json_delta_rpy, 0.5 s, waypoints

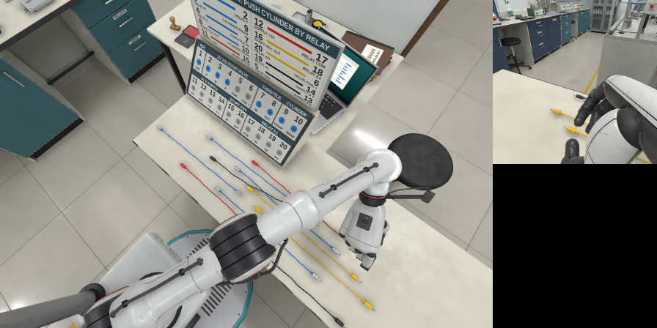R 610 -420 132, 2 -54 -84, -99 -10 3, 12, tips 24 43 154, 25 90 156, 9 61 106, -14 57 94, -31 56 85. Base. Camera 380 -139 892, 24 26 -93, 64 -76 -5

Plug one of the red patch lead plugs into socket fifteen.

{"arm": {"position": {"x": -3.2, "y": 22.6, "z": 2.6}, "rotation": {"roll": -0.4, "pitch": -2.8, "yaw": -8.4}, "thumb": {"thumb_x": -0.1, "thumb_y": -0.1, "thumb_z": 0.0}, "index": {"index_x": -0.1, "index_y": 0.1, "index_z": 0.0}, "middle": {"middle_x": -0.1, "middle_y": 0.0, "middle_z": 0.1}, "ring": {"ring_x": -0.1, "ring_y": 0.1, "ring_z": -0.1}, "little": {"little_x": 0.5, "little_y": -0.3, "little_z": -0.8}}, "base": {"forward": -0.1, "left": -0.1, "turn_left": 0.0}}
